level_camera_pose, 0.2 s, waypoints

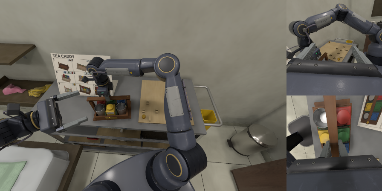R -210 540 428, 0 100 0, -7 0 100, 23. L -242 361 245, 87 7 49, 47 20 -86, 110. Base. Camera 690, 0 77 63, 100 0 0
R448635357500600500493500600023 L440590311587507549547520414110 B500500500

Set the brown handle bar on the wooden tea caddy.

R448636357500600500493500600000
